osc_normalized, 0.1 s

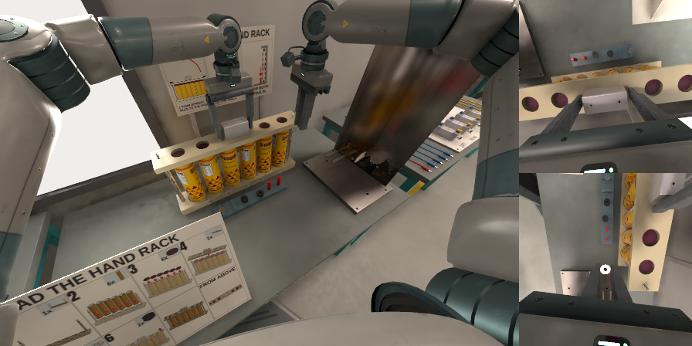R 610 -259 312, -1 0 -100, 98 18 -1, 23. L 660 -41 288, 0 -1 -100, -31 95 -1, 108. Base. Camera 134 -18 624, 66 -14 -73, -21 -98 0

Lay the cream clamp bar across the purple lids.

[0.136, -0.051, -0.006, 0.000, 0.000, 0.000, 0.81, -0.035, -0.017, 0.108, 0.000, 0.000, 0.000, -0.69, 0.000, 0.000, 0.000]
